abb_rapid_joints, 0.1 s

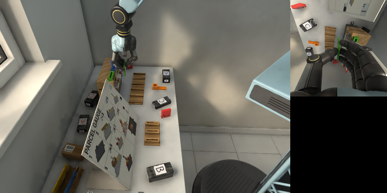R joints -38 47 -13 93 2 33 -24, 741 333 295, 18 -6 -98, 61 79 6, 0, tips 0 -13 175, 30 10 178, 0 10 178, -30 8 178. Torso joints 731. Base. Camera 17 814 840, 57 -48 -67, -65 -76 0
MoveAbsJ [-38.0,46.5,-13.0,93.5,2.3,33.5,-24.4], vmax, fine, tool0;
g_MoveTo 0.0;
Set_thumb [0.0,-12.5,175.4];
Set_index [30.3,10.4,177.6];
Set_middle [0.0,9.6,177.9];
Set_ring [-30.3,8.3,177.6];
Set_torso [731.0];
Set_base [0.0,0.0,0.0];

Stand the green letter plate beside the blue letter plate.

MoveAbsJ [-38.8,48.4,-14.7,89.3,4.1,36.2,-20.6], vmax, fine, tool0;
Set_thumb [0.0,8.6,164.4];
Set_index [30.3,-0.4,173.0];
Set_middle [0.0,-4.2,171.9];
Set_ring [-30.3,-5.2,171.0];
